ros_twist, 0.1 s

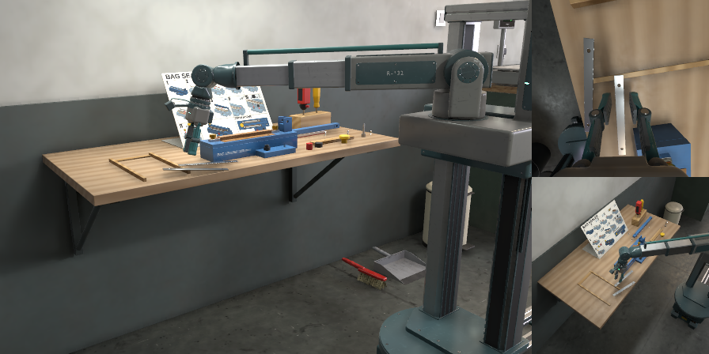R 629 -539 880, 27 -3 -96, -12 -99 0, 29. Base. Camera 1324 870 1227, -55 -79 -27, -82 57 -1

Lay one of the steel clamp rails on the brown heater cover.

twist: {linear: {x: 0.002, y: 0.014, z: -0.050}, angular: {x: 0.00, y: 0.00, z: 0.00}}
gripper: {position: 0.029}
cmd_vel: {linear: {x: 0.000, y: 0.000}, angular: {z: 0.00}}
